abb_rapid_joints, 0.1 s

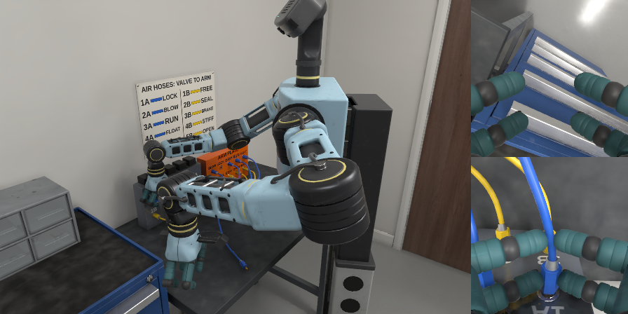R joints 51 10 -52 59 41 -90 -28, 560 -103 922, 3 -2 -100, 45 89 0, 3, tips 19 -8 109, 19 10 109, -19 14 108, -19 -13 108. L joints 75 104 -91 136 81 -76 -56, 293 372 1030, 0 -1 -100, -1 100 -1, 33, tips 19 25 110, 19 -25 110, -19 -25 110, -19 25 109. Torso joints 831. Base. Camera 84 919 1549, 16 -91 -37, -99 -17 -2
T_ROB_R: MoveAbsJ [50.9,10.0,-52.5,59.1,41.1,-89.8,-27.7], vmax, fine, tool0;
T_ROB_R: g_MoveTo 2.7;
T_ROB_R: Set_thumb [18.6,-8.4,109.1];
T_ROB_R: Set_index [18.6,10.5,109.0];
T_ROB_R: Set_middle [-18.6,13.7,107.7];
T_ROB_R: Set_ring [-18.6,-12.5,108.1];
T_ROB_L: MoveAbsJ [74.6,104.4,-91.3,136.5,80.8,-75.9,-56.5], vmax, fine, tool0;
T_ROB_L: g_MoveTo 33.5;
T_ROB_L: Set_thumb [18.6,24.8,109.7];
T_ROB_L: Set_index [18.6,-24.9,109.8];
T_ROB_L: Set_middle [-18.6,-25.0,109.6];
T_ROB_L: Set_ring [-18.6,25.1,109.4];
Set_torso [830.6];
Set_base [0.0,0.0,0.0];

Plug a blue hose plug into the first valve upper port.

T_ROB_R: MoveAbsJ [52.5,9.0,-52.1,54.7,41.3,-88.3,-30.0], vmax, fine, tool0;
T_ROB_R: g_MoveTo 0.1;
T_ROB_R: Set_thumb [18.6,-4.7,106.7];
T_ROB_R: Set_index [18.6,6.1,106.4];
T_ROB_R: Set_middle [-18.6,11.8,106.9];
T_ROB_R: Set_ring [-18.6,-10.3,106.9];
T_ROB_L: MoveAbsJ [74.6,103.7,-91.3,136.1,80.9,-76.1,-56.2], vmax, fine, tool0;
T_ROB_L: g_MoveTo 33.6;
T_ROB_L: Set_thumb [18.6,25.0,110.1];
T_ROB_L: Set_index [18.6,-24.5,110.1];
T_ROB_L: Set_middle [-18.6,-25.4,109.7];
T_ROB_L: Set_ring [-18.6,24.9,109.5];
Set_base [0.1,0.0,0.0];
